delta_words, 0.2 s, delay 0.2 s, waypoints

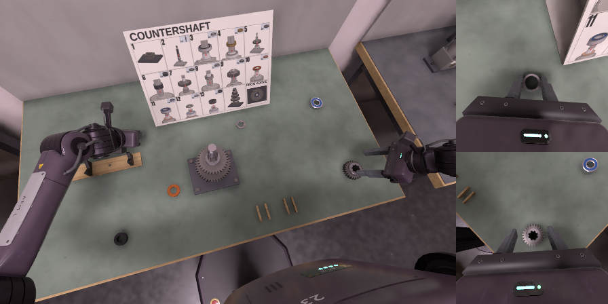R 452 646 213, -44 87 23, 46 0 89, 63. L -288 708 320, 3 87 50, 100 -1 -5, 36. Base. Camera 1577, 4 94 35, 100 -5 0

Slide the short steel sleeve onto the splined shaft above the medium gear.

R right 0 tipleft 1 L right 5 up 45 tipaway 0 close 10 B500500500
